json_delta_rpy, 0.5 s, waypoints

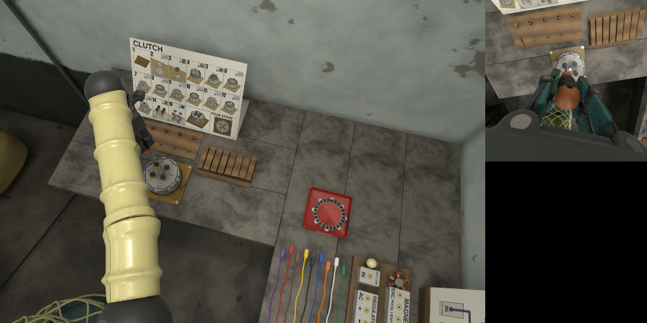R 801 -139 278, 0 -2 -100, -29 -96 2, 31. Base. Camera 543 -580 1071, 37 17 -91, 41 -91 0

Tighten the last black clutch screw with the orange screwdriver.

{"arm": {"position": {"x": 0.4, "y": 1.5, "z": -9.6}, "rotation": {"roll": 0.1, "pitch": 0.3, "yaw": 17.8}, "grip": 0.00}, "base": {"forward": 0.0, "left": 0.1, "turn_left": 0.0}}
